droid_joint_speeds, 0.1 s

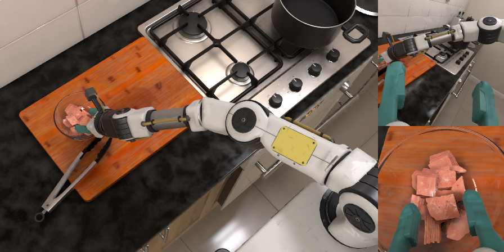R joints 0 105 58 41 54 -22 66, 675 44 62, 68 22 -70, 30 -95 0, 46. L joints 85 38 26 127 -131 -85 -151, 309 280 350, 46 -89 -7, -88 -46 9, 72. Torso joints 906. Camera 152 255 1138, 28 -35 -89, -65 -75 9

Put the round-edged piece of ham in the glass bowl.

[0.00, 0.00, 0.00, 0.01, -0.01, 0.00, 0.01, 0.36, 0.00, 0.00, 0.00, 0.00, 0.00, 0.00, 0.00, 0.00, 0.000]
